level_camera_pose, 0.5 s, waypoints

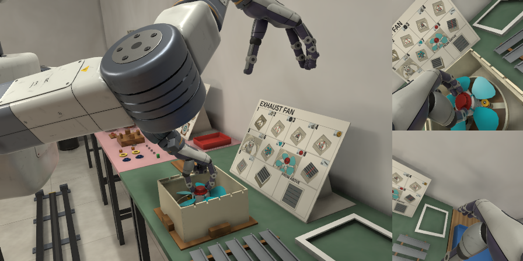R 153 86 677, 0 100 0, 98 0 17, 96, tips 15 -12 123, 21 106 124, 4 106 125, -13 107 122, -28 104 102. L -24 446 897, 0 100 -1, -95 0 -31, 33, tips 15 -23 124, 24 -70 125, 6 -70 125, -10 -40 66, -21 -39 59. Base. Camera 1346, -2 29 96, 100 8 0
R538521419500600500598500517096t500500500i500500500m500500500r500500500l500500500 L494611474500600499405500469033t500500500i500500500m500500500r500500500l500500500 B500500500

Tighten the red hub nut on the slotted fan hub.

R538522419 L494612474500600500435500424032i500501500
